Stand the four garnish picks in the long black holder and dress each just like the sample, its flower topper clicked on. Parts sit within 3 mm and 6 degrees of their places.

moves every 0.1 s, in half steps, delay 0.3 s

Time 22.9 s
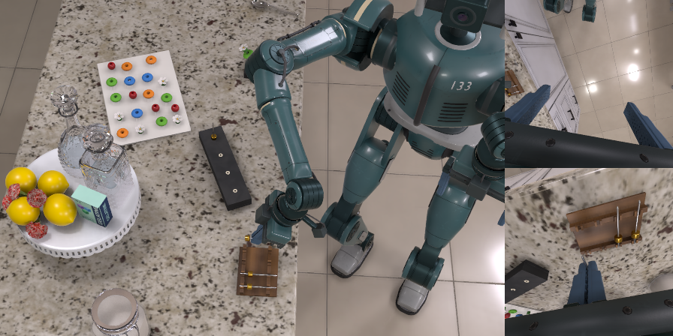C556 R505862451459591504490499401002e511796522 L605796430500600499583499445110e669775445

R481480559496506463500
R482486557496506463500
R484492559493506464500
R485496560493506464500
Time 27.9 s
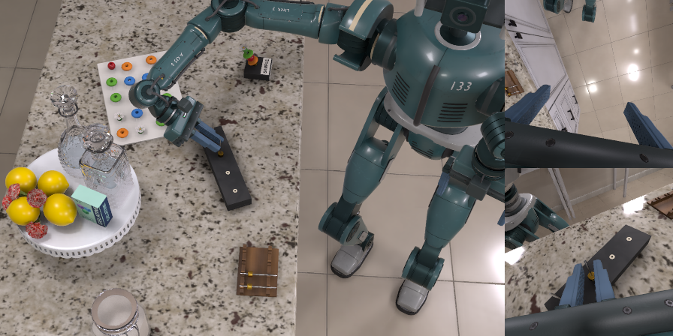C556 R484860514578557474468500405016e491820585 L605796430500600499583499445110e669775445

R523498436511494534500e497472462
R523502436510494536500e498468458
R524502435510494536500e500468452
R524502435510496536500
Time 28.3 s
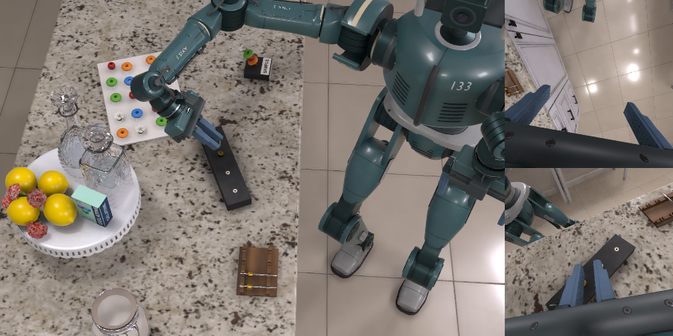C556 R485851506567572480471500404016e490815581 L605796430500600499583499445110e669775445

R523504433508496535500
R522506431507494536500
R522506431507494536500
R523504433508494535500
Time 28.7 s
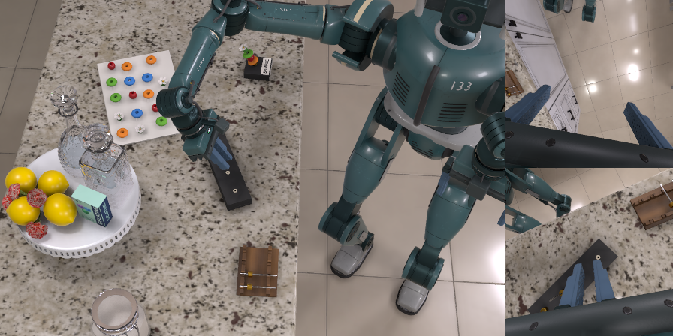C556 R490851492546588489475500403016e490808571 L605796430500600499583499445110e669775445

R523504433507494536500
R523504436507494536500
R521508435507494536500e533470427
R520514434505494535500
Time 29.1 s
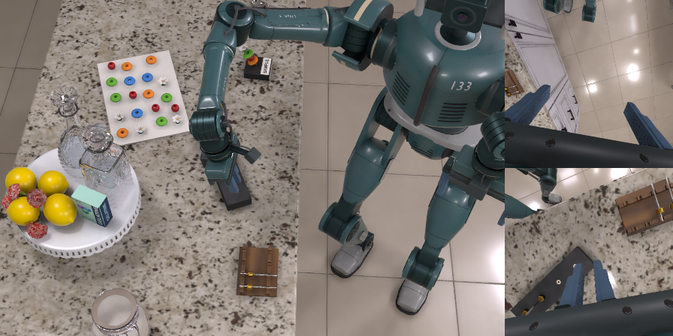C556 R495853477522598496480501402016e493802556 L605796430500600499583499445110e669775445

R518518433504494537500
R520520434504494537500
R520524434504494537500
R517532437504494537500
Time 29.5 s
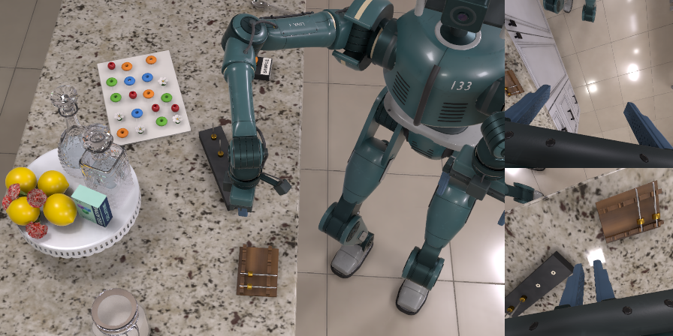C556 R500855463495600501484501401016e500797540 L605796430500600499583499445110e669774445

R517536437504494537500
R514538437504494537500
R515536443502496532500
R513532452500496528500
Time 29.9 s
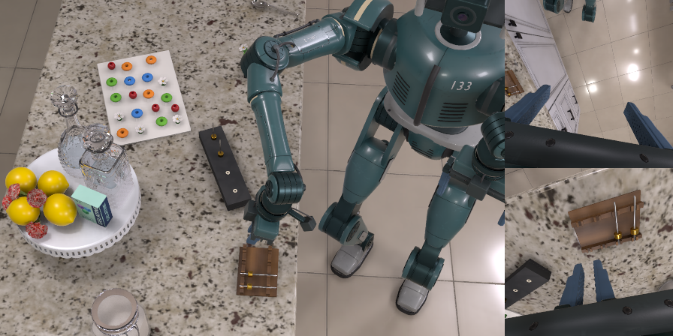C556 R504861449468594504489501401016e510797523 L605796430500600499583499445110e669775445

R508520465501496521500
R505512478500496513500
R503504490499498507500
hold
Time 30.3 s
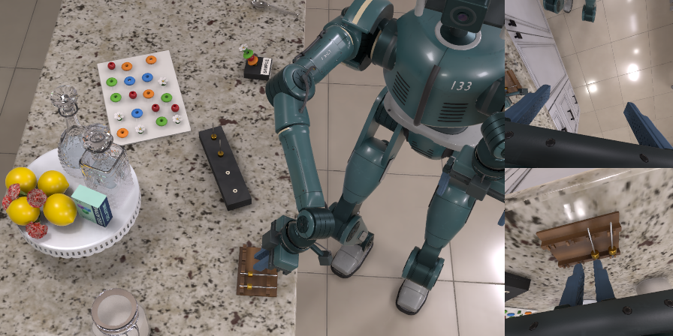C556 R507869437447585505492500400016e524803508 L605796430500600499583499445110e669775445

hold
hold
R497514500
R496528499
